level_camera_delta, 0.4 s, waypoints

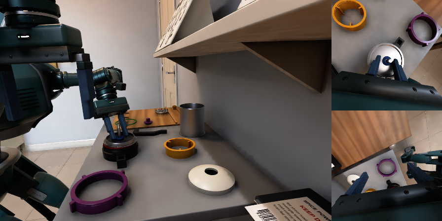R -182 67 286, 0 100 0, -100 0 5, 110. L -160 222 579, 32 85 -41, -77 -2 -64, 34. Base. Camera 286, -1 25 97, 100 4 0

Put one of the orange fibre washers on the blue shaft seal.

R500500500 L500478500501500501500 B501500500
